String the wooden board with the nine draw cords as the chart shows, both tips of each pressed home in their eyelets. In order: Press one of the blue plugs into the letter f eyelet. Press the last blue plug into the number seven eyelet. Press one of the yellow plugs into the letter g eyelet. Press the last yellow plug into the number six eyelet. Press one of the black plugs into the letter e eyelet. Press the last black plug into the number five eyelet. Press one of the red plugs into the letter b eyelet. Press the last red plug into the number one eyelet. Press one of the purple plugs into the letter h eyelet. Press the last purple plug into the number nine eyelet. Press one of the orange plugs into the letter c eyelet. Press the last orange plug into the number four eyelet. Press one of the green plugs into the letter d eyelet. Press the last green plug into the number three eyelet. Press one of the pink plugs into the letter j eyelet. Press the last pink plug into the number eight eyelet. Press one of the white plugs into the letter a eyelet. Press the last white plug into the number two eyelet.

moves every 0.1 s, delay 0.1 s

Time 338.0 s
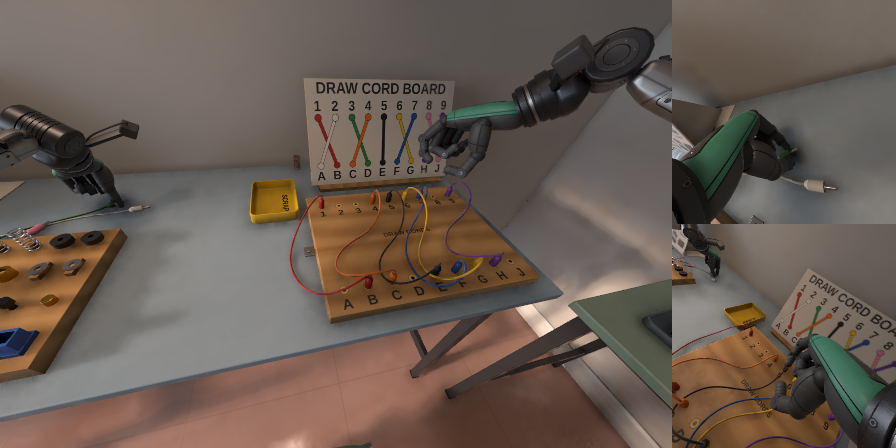C543 R545547343471595487438492578013t517527607i517567608m506544574r490540566l478539559e619528265 L371587359500600500575500434002t515466625i516442626m506457574r490460566l478461560e388540256

Lt500493498i501508497m500500498r500500498l500500498
Lt501489496i502512495m500500497r500500497l501500497
Lm500500497r500500497
Lt501488496i502512496m500500497r500500497l501499497
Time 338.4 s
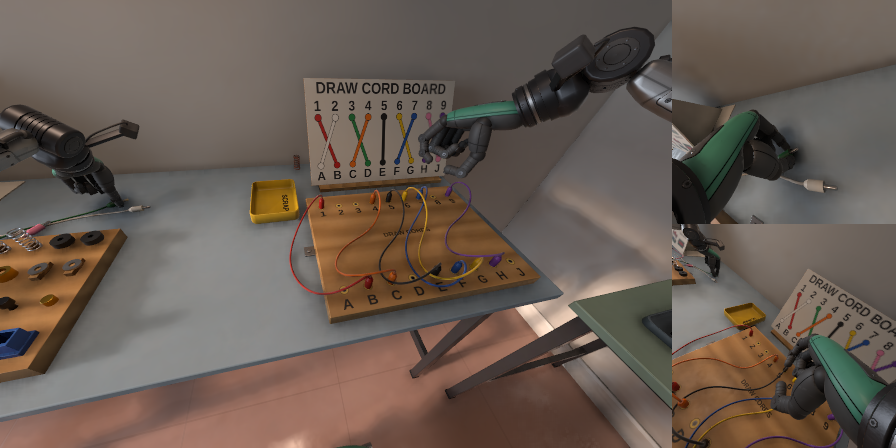C543 R545547343471595487438492578013t517527607i517567608m506544574r490540566l478539559e619528265 L371587359500600500575500434001t515466624i516443625m506456572r490460564l479461557e388540256

Lm500500497r500500497
Lm500500497r500500497l500500498
Lm500500497r500500497l500500498
hold
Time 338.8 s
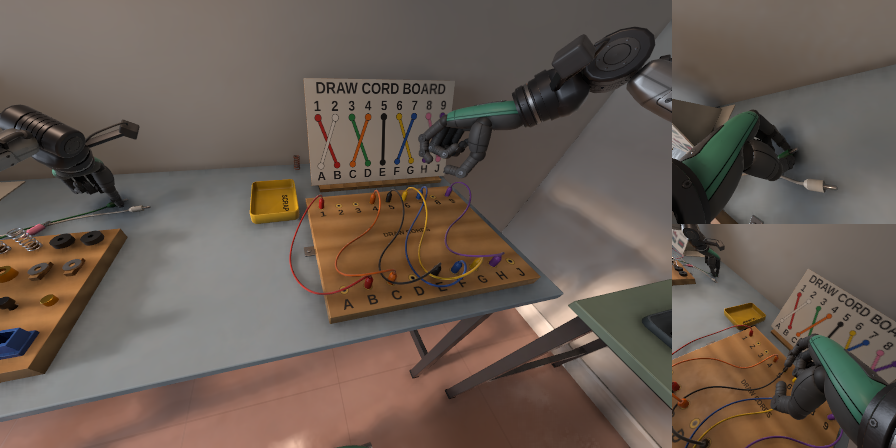C543 R545547343471595487438492578013t517527607i517567608m506544574r490540566l478539559e619528265 L371587359500600500575500434001t515466624i516443626m506456568r490460560l479460555e388540256

L500501499m500500497r500499498l500499498
L500498499
L499494499m500500497r500499498l500499498
L498486500501501500500
L496480499501502501500
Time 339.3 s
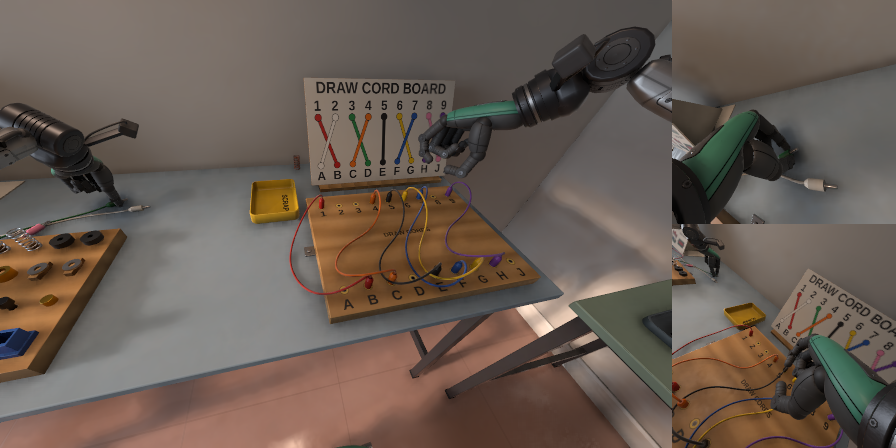C543 R545547343471595487438492578013t517527607i517567608m506544574r490540566l478539559e619528264 L371586358500600500575500433001t515466624i516443626m506456565r490459557l478459552e388540256

L490476497502505502500m500499498r499498499
L485474494504509503500
L480472489506511505500
L476470484508511506500
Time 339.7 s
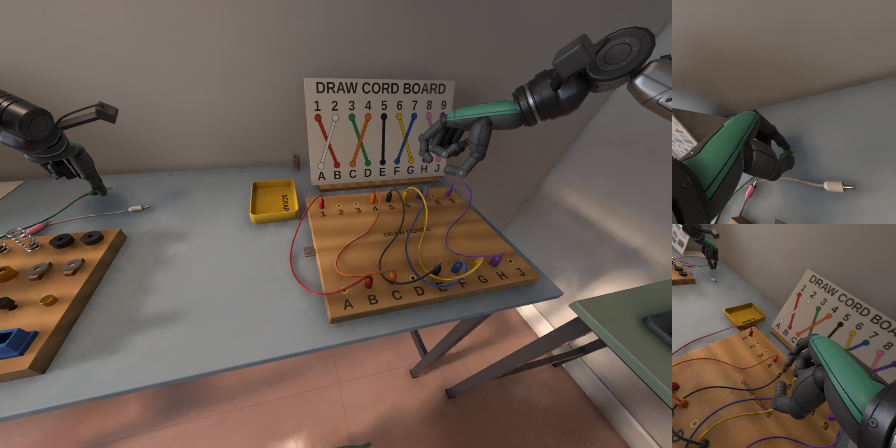C543 R545547343471595487438492578013t517527607i517567608m506544574r490540566l478539559e619528264 L367576357497600503569504428001t515466624i516443626m506455563r490458556l478459551e385537252

L474467478510511507500
L474465474511511508500
L476464472511510507500
L479464472510510506500
